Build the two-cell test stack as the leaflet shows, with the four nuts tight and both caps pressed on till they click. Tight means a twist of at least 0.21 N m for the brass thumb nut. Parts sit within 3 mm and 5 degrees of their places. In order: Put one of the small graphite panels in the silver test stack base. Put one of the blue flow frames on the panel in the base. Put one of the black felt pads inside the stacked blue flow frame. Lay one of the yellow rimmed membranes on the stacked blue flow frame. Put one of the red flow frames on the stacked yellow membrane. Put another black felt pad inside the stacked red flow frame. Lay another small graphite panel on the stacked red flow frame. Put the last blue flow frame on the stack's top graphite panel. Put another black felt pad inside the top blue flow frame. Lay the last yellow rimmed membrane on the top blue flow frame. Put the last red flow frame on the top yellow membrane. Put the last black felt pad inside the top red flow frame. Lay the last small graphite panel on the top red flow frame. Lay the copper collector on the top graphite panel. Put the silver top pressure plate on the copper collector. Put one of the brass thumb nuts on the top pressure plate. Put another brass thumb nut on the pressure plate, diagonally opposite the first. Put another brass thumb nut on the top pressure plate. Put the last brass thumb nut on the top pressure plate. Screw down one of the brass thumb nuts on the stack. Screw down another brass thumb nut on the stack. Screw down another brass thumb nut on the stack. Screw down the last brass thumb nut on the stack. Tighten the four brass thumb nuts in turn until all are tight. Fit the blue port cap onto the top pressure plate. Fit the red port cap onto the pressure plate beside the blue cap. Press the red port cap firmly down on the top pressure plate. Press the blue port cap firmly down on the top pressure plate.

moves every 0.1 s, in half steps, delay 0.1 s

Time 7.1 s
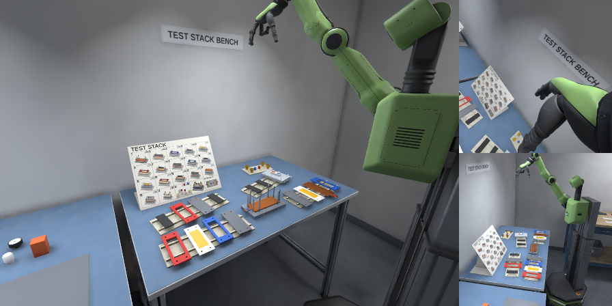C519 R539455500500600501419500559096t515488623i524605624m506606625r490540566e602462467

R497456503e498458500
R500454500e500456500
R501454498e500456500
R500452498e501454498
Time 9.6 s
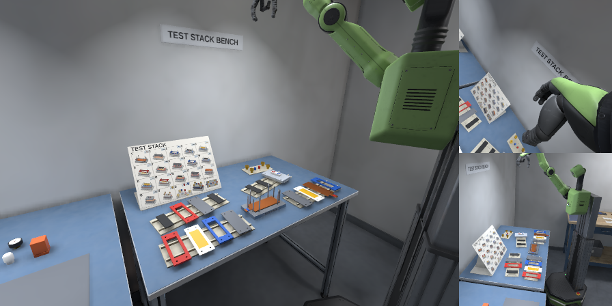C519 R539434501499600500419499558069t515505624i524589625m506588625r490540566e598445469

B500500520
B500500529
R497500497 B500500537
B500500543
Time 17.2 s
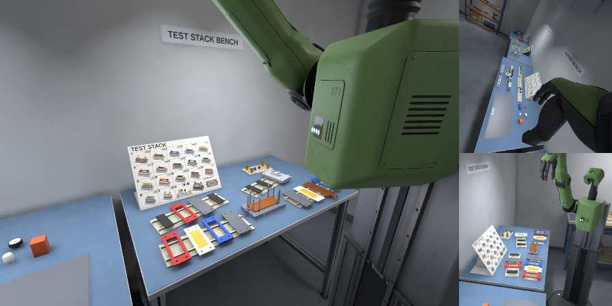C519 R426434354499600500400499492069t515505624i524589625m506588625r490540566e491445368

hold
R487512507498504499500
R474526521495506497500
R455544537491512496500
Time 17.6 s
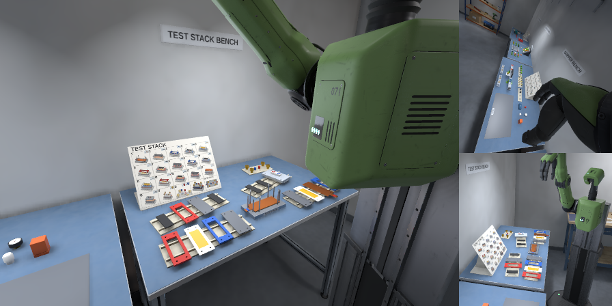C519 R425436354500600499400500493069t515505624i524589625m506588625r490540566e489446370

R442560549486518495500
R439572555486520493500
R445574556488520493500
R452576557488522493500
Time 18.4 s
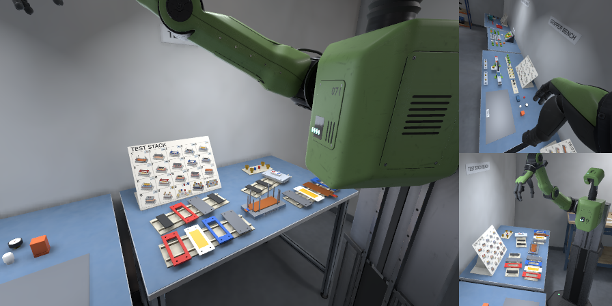C519 R404466377507598480403511523069t515505624i524589625m506588625r490540566e474471383

R477586561492526494500
R483588559494526493500
R487588559494526493500
R491588558494528493500
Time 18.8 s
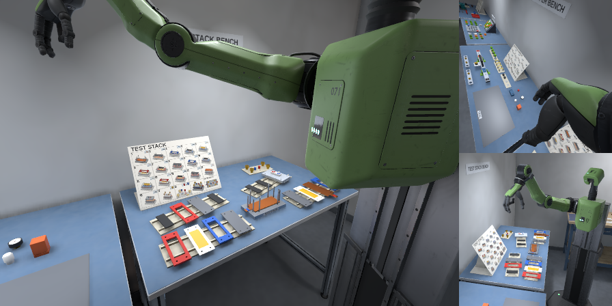C519 R399485390508596474410518540069t515505624i524589625m506588625r490540566e470486390

R493590557496528493500
R499592558496528493500
R504592559498528492500
R507590556498530492500
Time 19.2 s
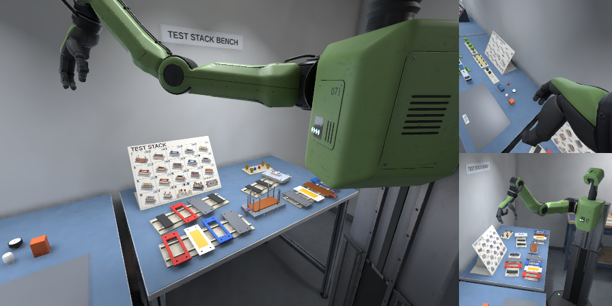C519 R398505402507595469422524557069t515505624i524589625m506588625r490540566e470502397

R511590555498530492500
R517592554500530492500
R521590553501530494500
R525590552501532494500
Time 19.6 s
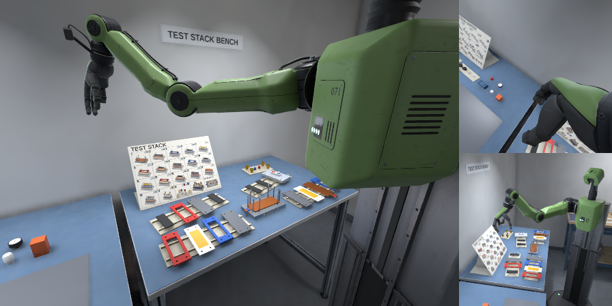C519 R400524414505594466438529573069t515505624i524589625m506588625r490540566e473517404

R527590551500532492500
R530590548500532492500
R534590547502534491500
R537588545502534491500
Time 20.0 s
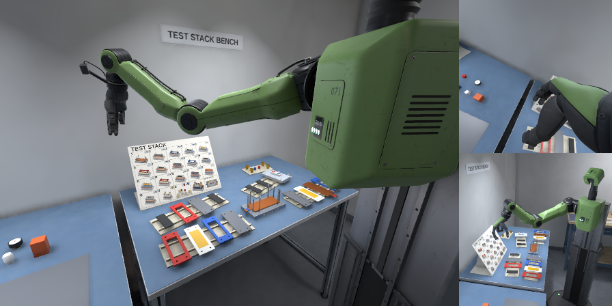C519 R406544425502594466460531586069t515505624i524589625m506588625r490540566e479530410

R541588544504534491500
R545588541504534491500
R547586542504534491500
R550584539506534492500
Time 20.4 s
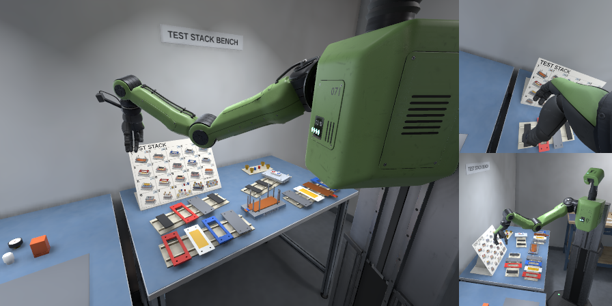C519 R414563434499595468486531594069t515505624i524589625m506588625r490540566e487541415

R554584539506534492500
R556584536506534490500
R557580534506534490500
R561580533508536492500
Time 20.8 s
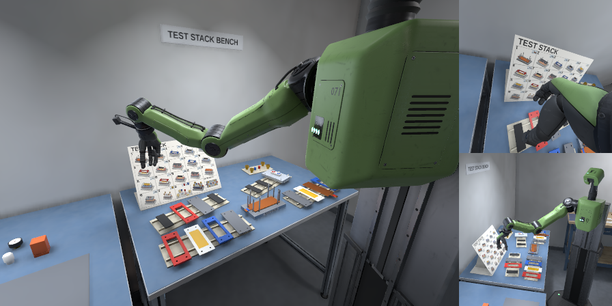C519 R426582443498596473512527596069t515505624i524589625m506588625r490540566e495550419

R565580530510536491500
R567576529510534491500
R569574529510534491500
R570574527513534493500
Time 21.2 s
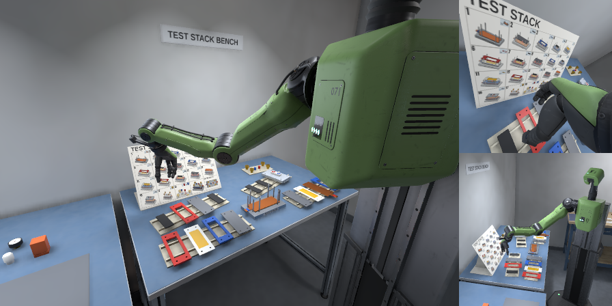C519 R440599450498598481539518590069t515505624i524589625m506588625r490540566e504557422

R573572524513534493500
R575570523515534492500
R577568523515532492500
R576566519515530494500
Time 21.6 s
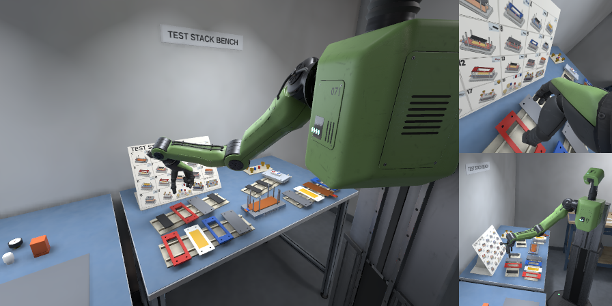C519 R455615455499600492561507579069t515505624i524589625m506588625r490540566e514563423

R574560517515528494500
R557544513511522495500
R537528508508514498500
R517514502504506499500
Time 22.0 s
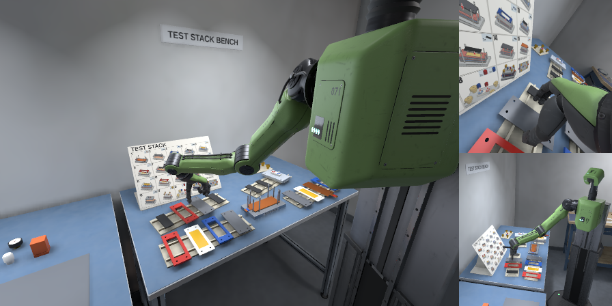C519 R469626459502600501575498566069t515505624i524589625m506588625r490540566e520567424

hold
hold
R501504494
R500512490498500500500
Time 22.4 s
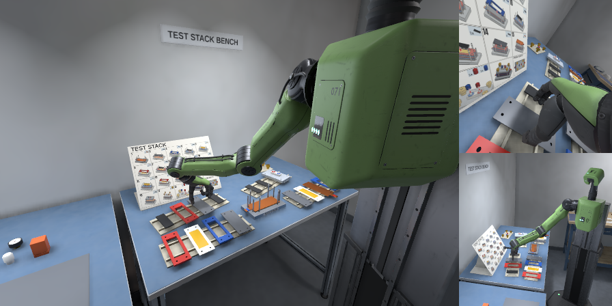C519 R470627459502600502576497565069t515505624i524589625m506588625r490540566e520567423

R500522490499498502500
R500526492499498502500
R501522496
R500514498498500500500
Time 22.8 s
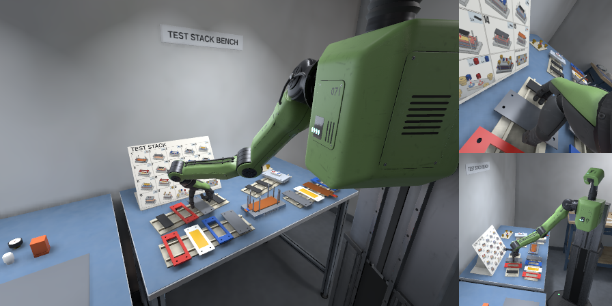C519 R471632457501600501575499566069t515505624i524589625m506588625r490540566e521568422

hold
hold
hold
Rt500508500i500491500m500492500
R500500500t500512500i500488500m500488500
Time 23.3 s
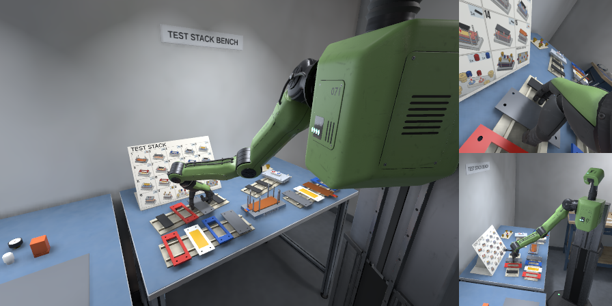C519 R470633457501600500575499566066t515506624i524587625m506587625r490540566e520568421

Rt500512500i500488500m500488500
Rt500503500i500499500m500499500r500500499
Rt500508500i500499500m500499499r500500498
Rt501515498i499496499m500497498r500500497
Rm500495498r500500497
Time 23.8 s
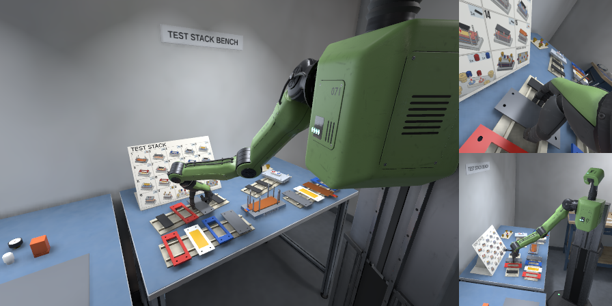C519 R470633457501600500575499566055t515512625i524581626m506581625r490540565e520568421

Rt501515498i499492499m500492498r500500497
R500496500i500490500m500491499r500500497
R500490500r500500497
R500480498502498500500i500491499r500501497
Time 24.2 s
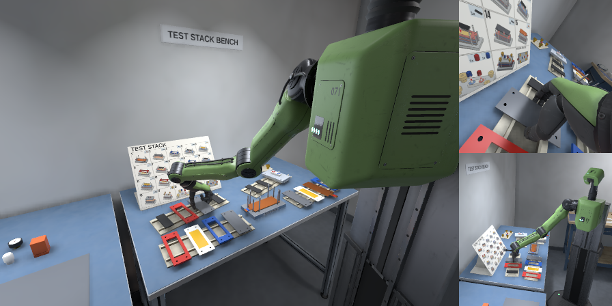C519 R470633457501600500575499566053t515513624i524581625m506581625r490540561e520568422

R500470498502492500500
R499470496500484498500i499492499r500501497
R496482493496474499500
R494492485492464500500
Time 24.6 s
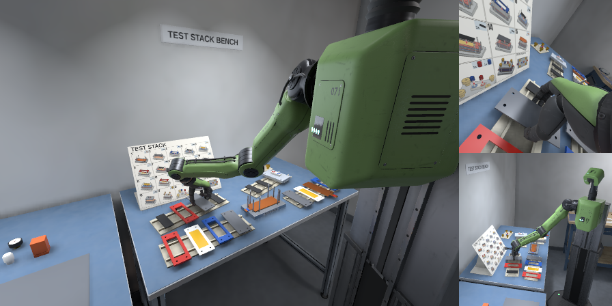C519 R470627457501600500569499572053t515512624i524580625m506581625r490541558e524569423

R490494476490458500500r500501499
R486494468490454500500
R485494461490450500500
R485494452490446500500
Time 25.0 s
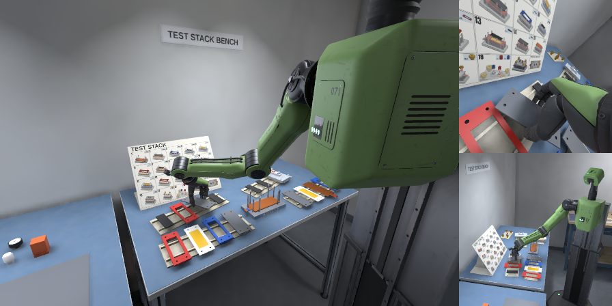C519 R468626451503600494543504590053t515512624i524581625m506581625r490542556e531571424

R483492446490446502500
R484490442490446502500
R484490440492446502500
R485490438493446504500
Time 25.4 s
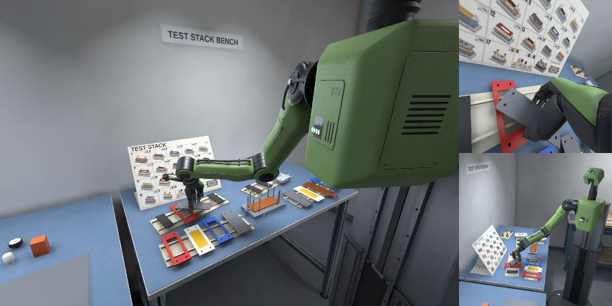C519 R465624439505599488503512599053t515512624i524581625m506581625r490542556e537574422

R486488433493446506500
R488486431495444505500
R489484429495444505500
R491484428497446505500
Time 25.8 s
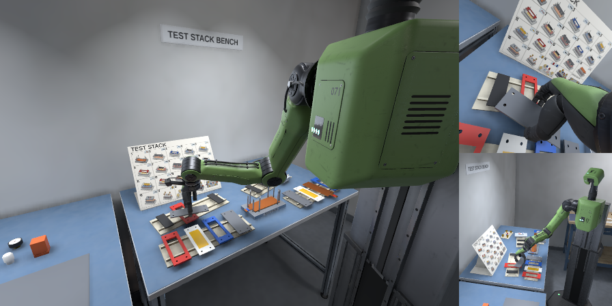C519 R462621425507599487462515591053t515512624i524581625m506581625r490542556e543577419

R493484426497446507500
R494482423500446508500
R498482422500446508500
R500480422502446510500
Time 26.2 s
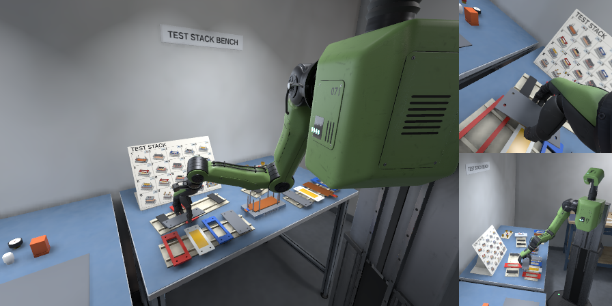C519 R461617410507599490428512568053t515512624i524581625m506581625r490542556e548580412

R501480418503446512500
R503478415503448514500
R505476415506448515500
R507476416508448517500
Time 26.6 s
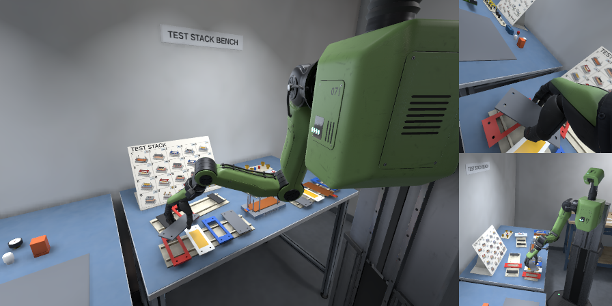C519 R461612393501600494406503534053t515512624i524581625m506581625r490542556e554584402

R509474416508452519500
R509476426508460517500
R506482447505472513500
R505490468504484507500
